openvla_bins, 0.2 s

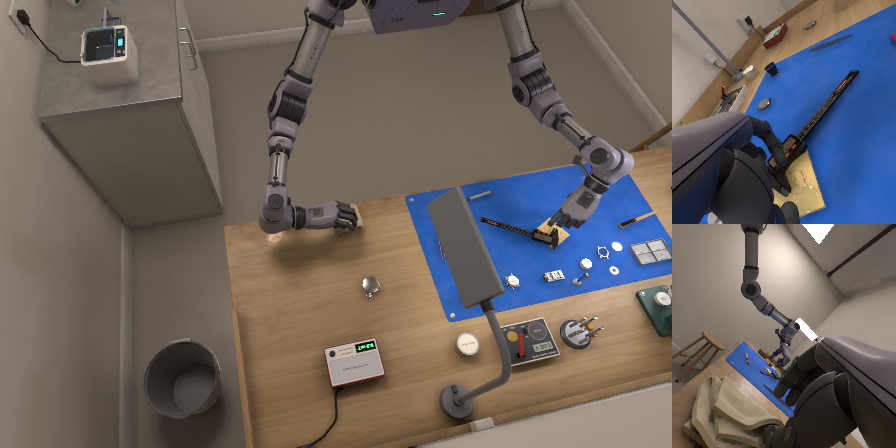R 30 -8 1290, 66 36 66, 74 -48 -48, 29, tips 15 25 124, 22 69 125, 5 69 126, -13 69 122, -33 70 110. L 666 -12 1321, -4 49 87, 67 -64 39, 23, tips 15 -20 108, 23 -72 109, 5 -44 74, -11 -40 66, -27 -38 59. Base. Camera 1178, 2 -48 -88

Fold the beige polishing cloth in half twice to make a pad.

131 128 129 128 128 128 77 128 128 128 128 128 128 128 128 128 128 128 128 128 128 128 128 128 128 128 128 128 60 128 128 128 128 128 128 128 128 128 128 128 128 128 128 128 128 128 128
